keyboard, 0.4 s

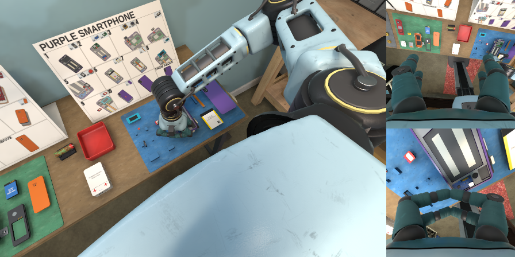R -60 580 262, 0 100 -1, 100 0 -4, 0, tips 19 -6 107, 19 5 107, -19 6 107, -19 -6 107. L -428 143 169, 0 100 0, 76 0 65, 112, tips 19 66 131, 19 -66 131, -19 -66 131, -19 66 131. Base. Head -40 64. Camera 1460, 0 90 44, 100 0 0

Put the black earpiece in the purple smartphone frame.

R> d3 f26 s17 i1 e5
